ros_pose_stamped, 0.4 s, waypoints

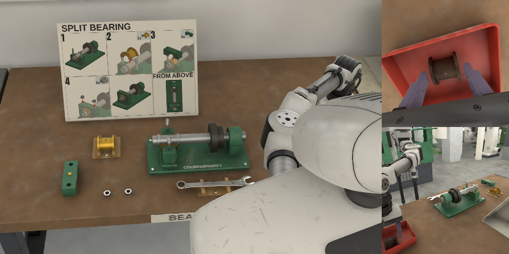R 736 -488 913, 0 0 -100, -36 -93 0, 62. Camera -80 343 1908, 67 -30 -68, -39 -92 3
pose: {position: {x: 0.7363, y: -0.4883, z: 0.9130}, orientation: {x: 0.983, y: -0.182, z: -0.001, w: 0.001}}
gripper: {position: 0.0622}

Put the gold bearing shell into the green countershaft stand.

pose: {position: {x: 0.7404, y: -0.4738, z: 0.9499}, orientation: {x: 0.984, y: -0.180, z: -0.001, w: 0.001}}
